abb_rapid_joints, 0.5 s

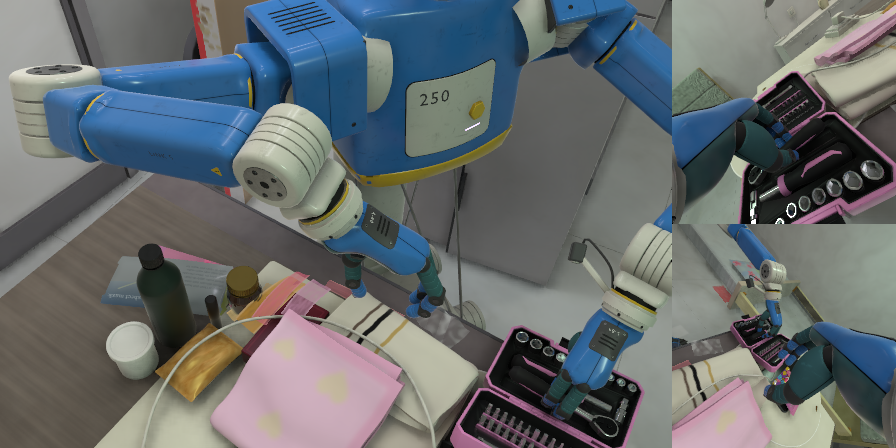R joints 4 102 19 124 120 -65 -12, 420 -275 247, 0 -1 -100, 64 77 0, 47, tips 15 16 124, 22 78 125, 4 78 125. L joints 58 38 -57 103 66 -52 17, 535 -70 41, -4 -20 -98, -56 82 -15, 13, tips 15 -33 124, 20 -61 125, 4 -61 126. Torso joints 495. Base. Camera 772 -506 837, -60 28 -75, 43 90 0
T_ROB_R: MoveAbsJ [4.2,102.0,18.9,123.5,120.0,-65.4,-12.1], vmax, fine, tool0;
T_ROB_R: g_MoveTo 46.9;
T_ROB_R: Set_thumb [15.2,15.8,124.2];
T_ROB_R: Set_index [21.7,77.7,125.0];
T_ROB_R: Set_middle [3.9,77.7,125.2];
T_ROB_L: MoveAbsJ [57.9,38.0,-57.1,103.1,65.6,-51.7,17.1], vmax, fine, tool0;
T_ROB_L: g_MoveTo 13.1;
T_ROB_L: Set_thumb [15.4,-32.5,124.3];
T_ROB_L: Set_index [20.5,-60.8,125.0];
T_ROB_L: Set_middle [4.2,-60.6,125.7];
Set_torso [494.9];
Set_base [0.0,0.0,0.0];

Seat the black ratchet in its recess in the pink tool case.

T_ROB_R: MoveAbsJ [4.1,102.0,19.0,123.6,120.0,-65.5,-12.1], vmax, fine, tool0;
T_ROB_R: Set_thumb [15.2,15.9,124.2];
T_ROB_R: Set_index [21.7,78.2,124.9];
T_ROB_R: Set_middle [3.9,78.1,125.1];
T_ROB_L: MoveAbsJ [57.5,38.0,-57.3,103.0,65.3,-51.5,16.9], vmax, fine, tool0;
T_ROB_L: g_MoveTo 0.0;
T_ROB_L: Set_thumb [18.1,-62.5,111.3];
T_ROB_L: Set_index [19.9,-40.9,116.9];
T_ROB_L: Set_middle [4.5,-48.3,120.3];
Set_base [0.1,0.0,0.0];
